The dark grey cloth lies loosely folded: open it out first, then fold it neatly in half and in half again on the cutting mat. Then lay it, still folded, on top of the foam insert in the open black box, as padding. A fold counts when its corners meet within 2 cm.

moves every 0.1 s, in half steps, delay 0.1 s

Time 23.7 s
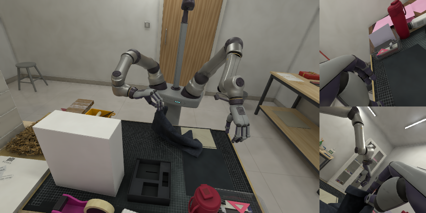C530 R505615440566570472568429482000t521544637i523562640m505556639r488552634 L594628404500600500481500598050t517482637i525416638m506415638r485414634

R428572518506500520500
R431570518506498520500
R431572518506498520500
R429572517506500520500m500486492
R429570517507500521500
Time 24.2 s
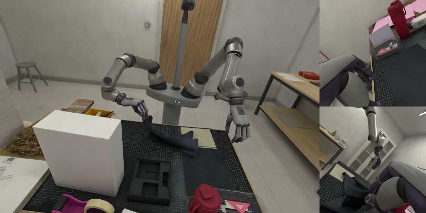C530 R484636446553582476579443479000t521544637i523561640m505555639r488552634 L594628404500600500481500598050t517482637i525416638m506415638r485414634

R435564517507500521500
R441560517506500523500
R446552514506500523500
R449544511506502520500
R456534510506504520500
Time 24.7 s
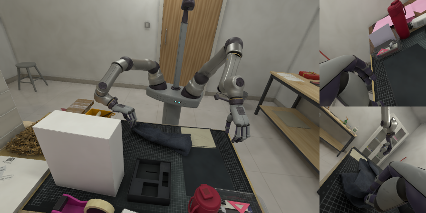C530 R467653450536591481589460477000t521543637i523561640m506555639r488552634 L594628404500600500481500598050t517482637i525416638m505415638r485414634

R469524508504502518500
R482512504503502511500
hold
R500498500501500501500
hold
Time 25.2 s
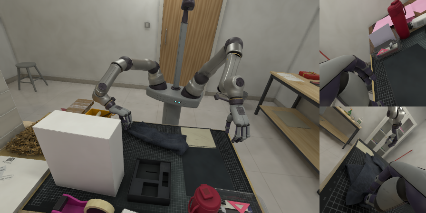C530 R460657451526595483592470474000t521543637i523561640m506555639r488552634 L594628404500600500481500598050t517482637i525416638m505415638r485414634

R500500500
Rt501536482r500501500 L499500501t500497500i500502500m500504499r500503500
Rt499523490i499486494m500497496r499508501 L489502508t500496500i500501500m500502499r500504500
R500498500t497496498i501507498m500510498r498521502 L477504520500502500500t501485498i499507499m500505499
Rt496477500i502519499m500528499r497530500 L469508525500504500500t500499500i500500501m500500501
R500496500t495473500i502523498m500527500r498524500 L465508530500504500500t500491499i500506500m500504500
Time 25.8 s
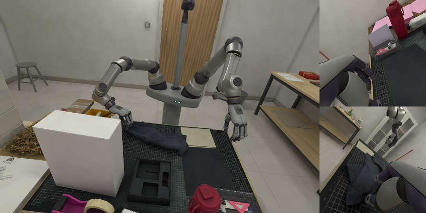C530 R460657451526595483592470474001t521544636i523563639m505559638r487561635 L592628406500600500482500598042t517476636i525418637m506418637r485418634

Rt497477500i502518499r499511498 L462508532500504500500t499506501i500499500m500499500
R500492500t499491500i501507500r500504499 L460508534500504500500
R497468506501506504500t500498500m500501499 L460510534501504501500i500498500m500499500
R494444511504514510500 L459508535501506501500
R497448511514518517500t500501500i500499500m500499500 L459508535
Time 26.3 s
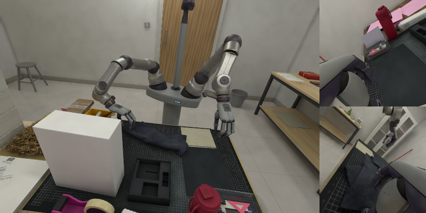C530 R460654452524595483592472472052t516517637i526585638m505585638r485585634 L581630415500600500486500599042t516477637i525419637m506419638r485418634

R501466510525518523500 L460510534500504500500
R506480506532522527500 L460510534500504500500
R504488501534526531500 L459508535500504500500
R506494500531528531500 L457508534501506501500
R507496499527530533500 L460510534
